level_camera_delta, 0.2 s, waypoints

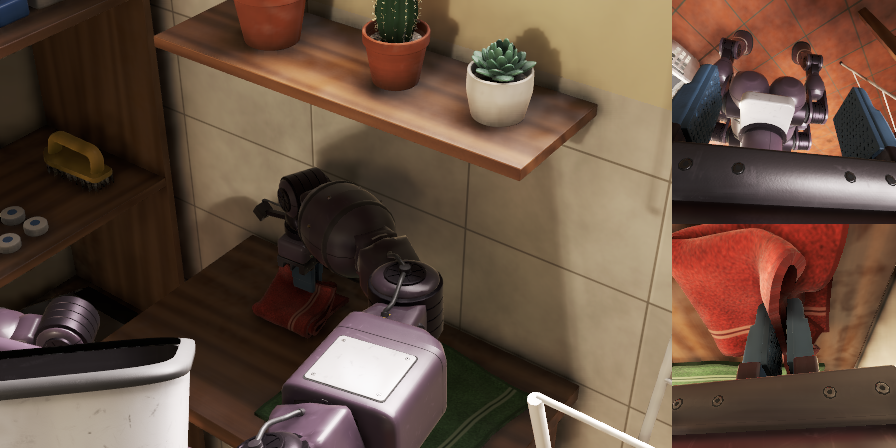R -70 1136 1458, -2 100 1, 53 0 85, 9. L -359 1087 1074, 0 100 0, 99 0 12, 94. Camera 1988, -1 57 82, 100 2 0

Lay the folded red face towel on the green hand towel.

R499486502500500500496 L500500500
